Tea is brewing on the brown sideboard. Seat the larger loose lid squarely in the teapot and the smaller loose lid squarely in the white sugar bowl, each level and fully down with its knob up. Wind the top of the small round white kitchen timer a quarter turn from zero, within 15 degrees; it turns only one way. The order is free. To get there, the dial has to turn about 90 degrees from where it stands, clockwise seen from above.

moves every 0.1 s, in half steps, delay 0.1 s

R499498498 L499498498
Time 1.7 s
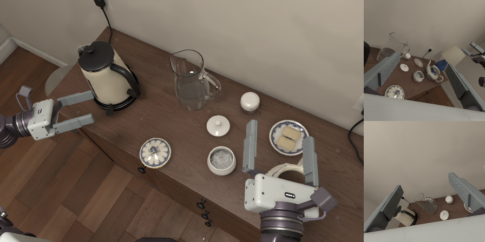C563 R527637309513507599590542485104e556657199 L420671348596507528528456415104e318709301

Re501490492
Re496478480
Re494474474
Re497470474
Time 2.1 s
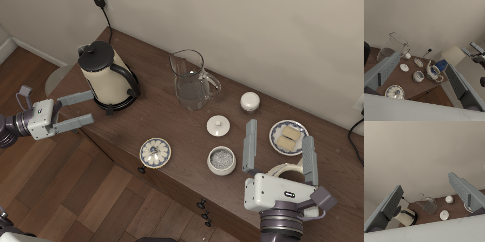C563 R527637310513507599590542485104e555653196 L420671348596507528528456415104e318709302

Re493470472
Re492474475
Re493478479
Re494480484
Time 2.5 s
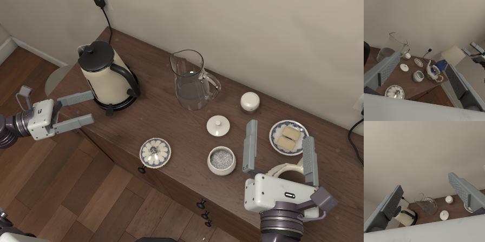C563 R527637309513507599590542485104e554647191 L420671348596507528528456415104e318709302

Re494476487
Re493474485
R497498497e494480487
Re494478489
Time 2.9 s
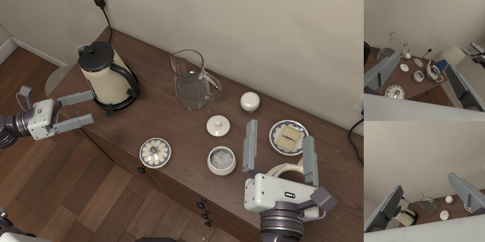C563 R527637309513507599590542485104e553642188 L420671348596507528528456415104e318709302

Re494478492
Re494480489
Re494480492
Re492476491
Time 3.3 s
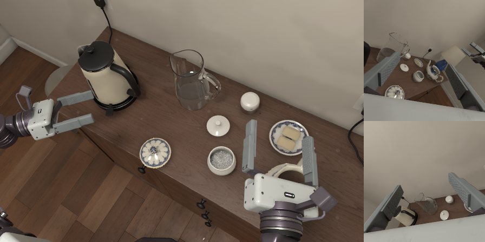C563 R527637309513507599590542485104e552638186 L420670348596507528528456415104e318709302

Re491474489
Re491476489
Re491474492
R497504500499500498460e490470498
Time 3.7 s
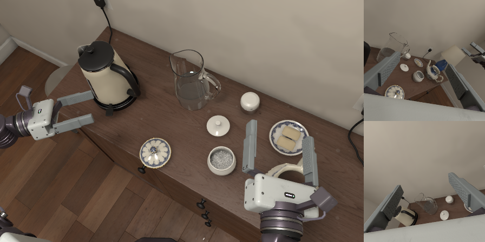C563 R527637309513507599590542485104e550633183 L420671348596507528528456415104e318709302

R492518509496504498460e494460518
R487532519493506501460e496452539
R482538525492506499460e485424551
R480546532489510499460e463378572
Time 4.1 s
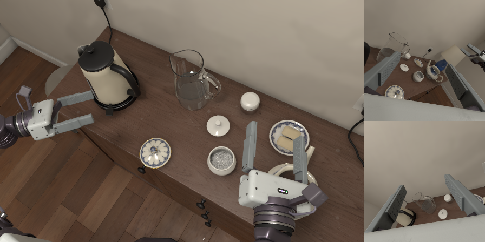C563 R524643313516511598589541481078e548622190 L420671348596507528528456415104e318709302

R479560538485514497468e447362611
R473572543483516498500e436374649
R469576544482516500500e418394674
R467576542483516498500e385404691
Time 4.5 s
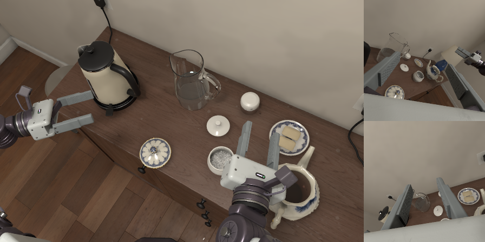C563 R519657322527522594587537467046e535596217 L420671348596507528528456415104e318709301

R467572542483516498500e348422700
R467568542482516497500e326452695
R467568542482516497500e323488679
R467576545482518497500e344526657 L499498496
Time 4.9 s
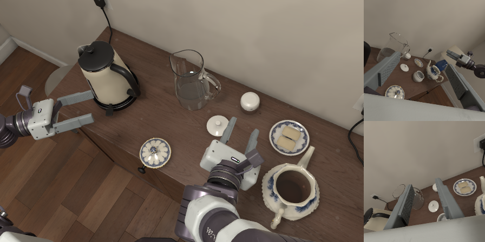C563 R512672331536533587584530454046e503586255 L420671348596507528528456415104e318709302

R465586549480520498500e389560636
R465590552477522498500e444584611
R465592552477522498500e480596592
R467592551477522498500e480598579
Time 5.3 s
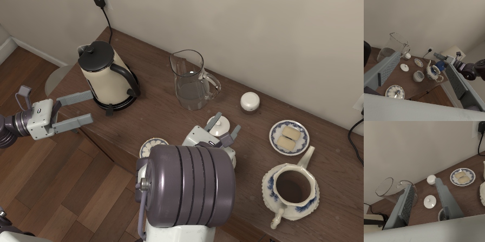C563 R505690343548544576577521439046e488601279 L420671348596507528528456415104e318709302

R465592549479520497500e479602572
R467592548479520497500e472602564
R471596547477520498500
R477592545480518498500e467604545
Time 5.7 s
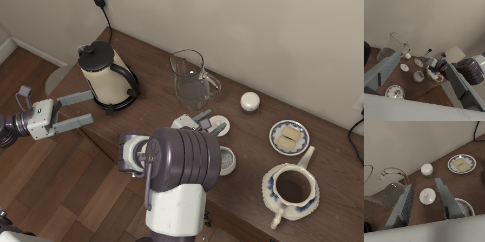C563 R498710354559554560567508426046e482622292 L420671348596507528528456415104e318709301

R483586540482516500500e471606537
R491570530487512500500e482592525
R495550522493506501500e490570516
R500526510e499542508
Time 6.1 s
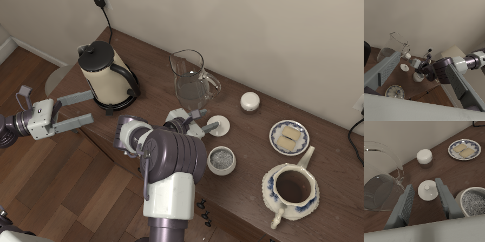C563 R495725361564559549560500420046e477640298 L420671348596507528528456415104e318709302

Re503520503
hold
R500498497
R500498497500500500500
R507510502e507520502
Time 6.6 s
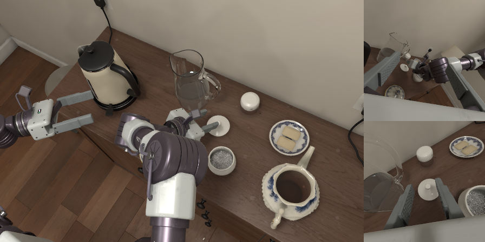C563 R495727362564559549560500420046e478642298 L420671348596507528528456415104e318709302

R518530509e523548502
R526550515e527570504
R530558517e527576498 Le501500502
R526552515e525570495
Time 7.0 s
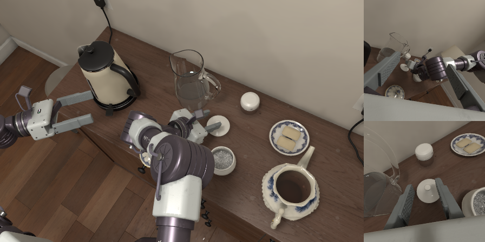C563 R498733364565559548560500420046e481650298 L420671348596507528528456415104e318709302

R519540510e521560493
R511526507e511544494
R510518502e505526496
R506514501502500499460e506522498
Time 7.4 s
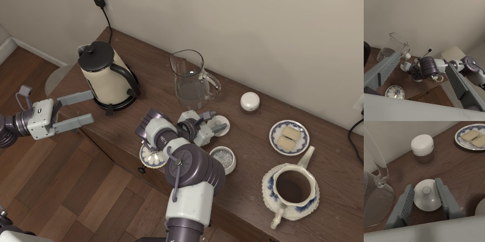C563 R502742367565559548560500420046e486663297 L420671348596507528528456415104e318709301

R504506502502500499460e503520497
R503502497500500500460
R503500497501500502461
R500498497
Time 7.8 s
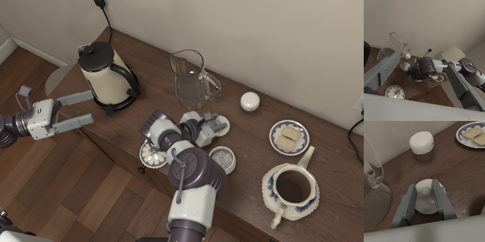C563 R503744368565559548560499420030e487665297 L420671348596507528528456415104e318709302

hold
hold
hold
hold
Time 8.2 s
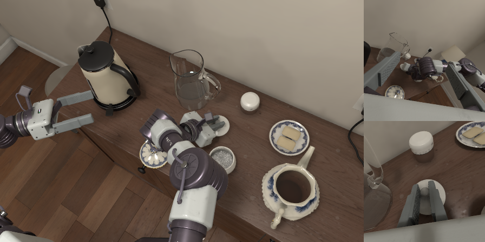C563 R503744368565559548560500420018e487665296 L420671348596507528528456415104e318709302

hold
hold
R501496494
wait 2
R500496497
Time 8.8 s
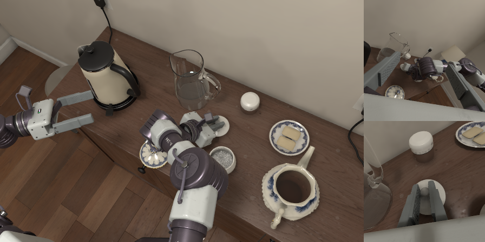C563 R503744367565559548560500420018e487665296 L420671348596507528528456415104e318709302

hold
hold
R499476493500498500500
R495454488500494500500
R490438482500482500500
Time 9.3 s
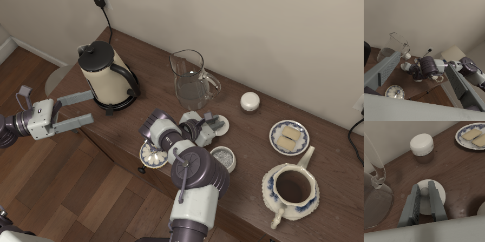C563 R502740367564559550561500421018e490661296 L420671348596507528528456415104e318709302

R487434477500472500500
R484432471500466500500e559424480
R482434468500466500500e549414475
R478438461500466500500e548422471
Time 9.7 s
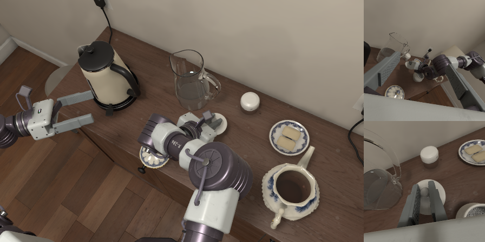C563 R499726362551558563577500437018e501646292 L420671348596507528528456415104e318709301

R474442456500466500500e553434464
R472452450500464500500e554446461
R471462446499464498500e557460459
R471486443497468500500e559492462
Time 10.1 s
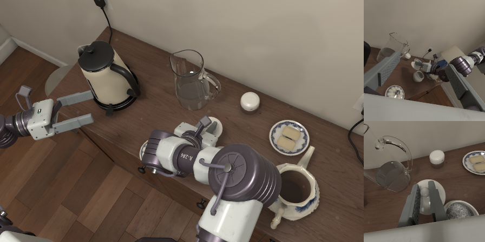C563 R493716352534558574591500458018e512634285 L420671348596507528528456415104e318709301

R475506451498472501500e554516468
R481518464501478502500e545522473
R485520476501484502500e536522478
R491512486500490500500e523516487
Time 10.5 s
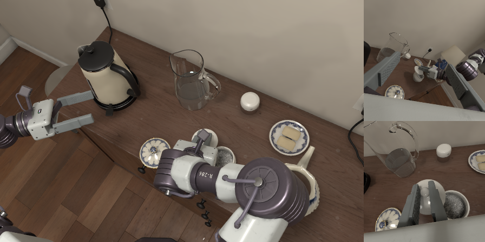C563 R489719345522559578596500473018e521637279 L420671348596507528528456415104e318709302

Re511508494
hold
R499498496
hold
R511498488498500501500
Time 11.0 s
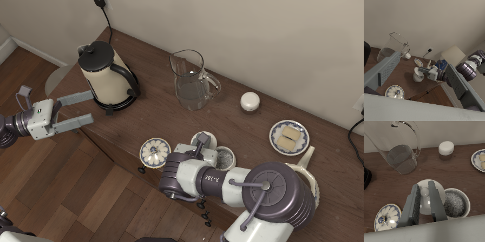C563 R489719344521559578597500475018e522638279 L420671348596507528528456415104e318709301

R530500473493500504500
R546504462488500505500
R554508456485500504500
R545516460488500505500
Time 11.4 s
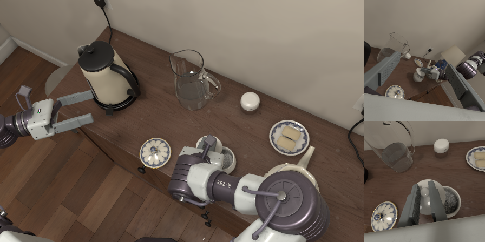C563 R495720339519564575597500474018e532637269 L420671348596507528528456415104e318709302

R528524474491500502500
R514528486
R505524496
R502518499
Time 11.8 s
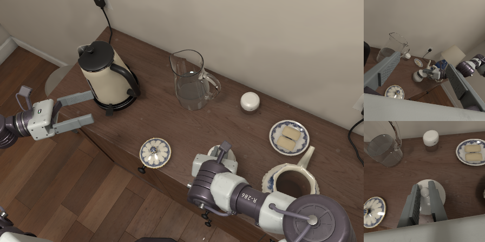C563 R501725335519568571597500475018e536640265 L420671348596507528528456415104e318709301

R503512500
R504508502
R502504506
R499502506504500499500
